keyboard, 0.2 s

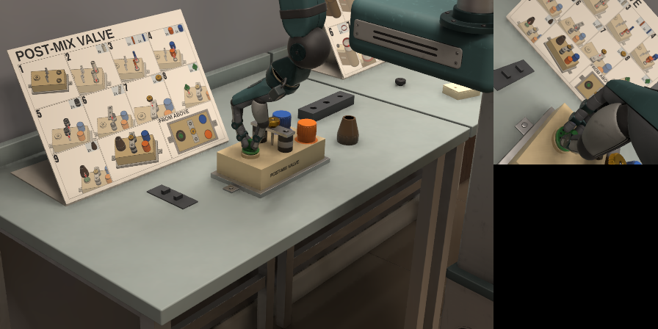R 14 645 1445, 0 100 0, -80 0 59, 4, tips 15 36 124, 21 54 125, 4 57 125. Base. Camera 731, 1 43 90, 100 -1 0

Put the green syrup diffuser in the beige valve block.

> x4 thumb 0 -2 1 middle 0 1 1
